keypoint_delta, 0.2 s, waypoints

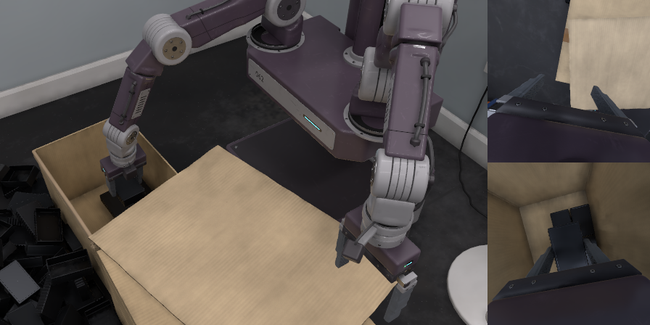R -332 1100 1027, -14 97 22, 81 -2 59, 69. L 203 762 485, 0 100 0, -54 0 84, 110. Camera 1257, 0 70 71, 100 0 0

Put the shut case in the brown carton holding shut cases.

R501545501506498503490501492 L500500500
